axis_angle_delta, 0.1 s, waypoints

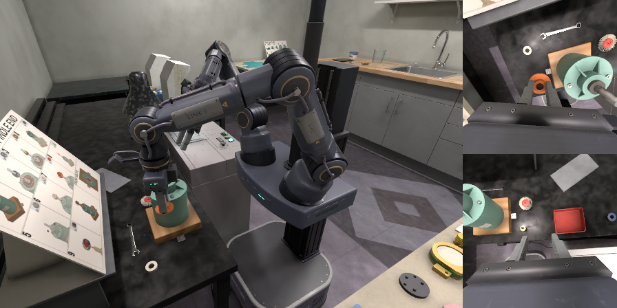R 386 -202 941, 47 -1 -88, 0 -100 1, 48. L 537 112 941, -1 0 -100, -35 -94 0, 23. Base. Camera 609 622 1366, -41 -77 -49, -88 48 0

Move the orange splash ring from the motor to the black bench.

right position: 1.3 4.7 2.5; rotation: 0.02 1.00 -0.04 3.7
left position: 1.0 1.7 -5.0; rotation: 0.18 -0.64 0.75 0.5; gripper: 0.0
base: 0.0 -0.1 0.0
